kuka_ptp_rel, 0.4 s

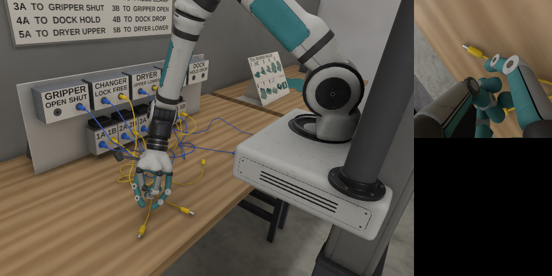R joints -18 44 122 58 35 61, 394 238 60, -24 44 -87, -18 -90 -40, 32, tips 0 29 99, 16 -5 147, 16 22 108, -10 13 147, 15 4 119. Torso joints 784. Base. Camera -81 675 593, 51 -74 -45, -80 -60 9

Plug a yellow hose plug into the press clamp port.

PTP_REL {A1 -0.58, A2 0.34, A3 -0.22, A4 0.32, A5 -0.13, A6 -0.01}
GRIP(31.2)
